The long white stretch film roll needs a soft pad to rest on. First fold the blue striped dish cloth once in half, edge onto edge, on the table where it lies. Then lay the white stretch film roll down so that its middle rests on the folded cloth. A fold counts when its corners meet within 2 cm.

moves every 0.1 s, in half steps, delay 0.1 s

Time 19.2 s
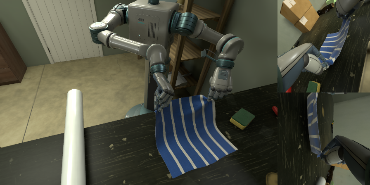C543 R514605352456574449575499434000t514546622i516560622m506539579r492529564l483531556e447569443 L574605366500600500532500595000t516456620i517442621m507467570r492471565l483470557e631592453

R472400536496500499500t503518492i502486496 L474402534
R472404536496500499500t504520491i503484495e460458521 L474402536
R472404536496500499500t504521490i503482494e464460522 L474402534
R477410523494498500500e475468517 L476410521501500498500
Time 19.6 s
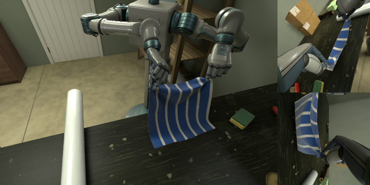C543 R508584360457572446575495434000t515547622i518560622m506539579r492529564l483531556e437559448 L568583374500600499533501595000t516456620i517442621m507467570r492471565l483470557e632584445

R485422504491496498500i501481494 L484420500
R499466463487494497500t502518491i500484495 L500464461
R513516424483490496500t501512495i499490497m500498497 L517514423
R524552409481488499500t503514494i501488497e533546477 L528550408
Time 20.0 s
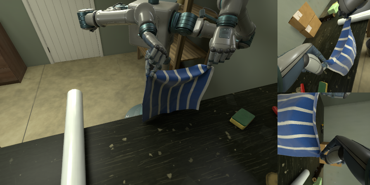C543 R508575354461567437578488439000t514547622i517560622m506539579r492529564l483531556e438558448 L567575368501600500533500595000t516456620i517442621m507467570r492471565l483470557e631576437

R525568413481490499500t503517493i501486496e534558479 L526568411
R520578427485490498500t503519491i502484495e532556481 L522578424
R516586436487490499500t504521490i503482494e535552485 L518586435e501506504
R515592438488490501500i503481494e540552488 L519590439e500510500
